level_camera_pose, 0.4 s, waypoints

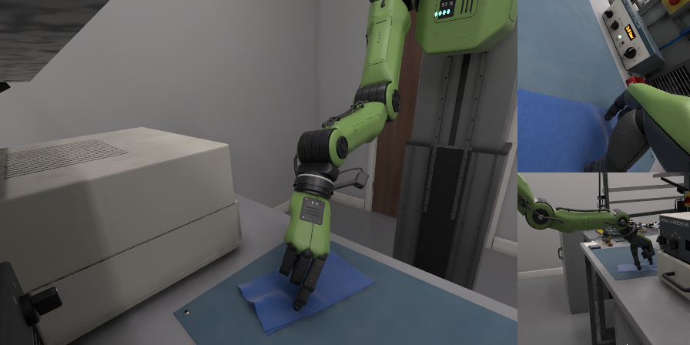R 46 306 343, -27 96 5, -16 0 -99, 48, tips 15 4 124, 14 91 126, 7 43 74, -10 41 66. Camera 1182, -2 32 95, 100 7 0
R512576336473596505484500401048t500500500i500500500m500500500r500500500

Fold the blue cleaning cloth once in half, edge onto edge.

R511577338489599505463500407036t500508500i501492500m500500497r500500497
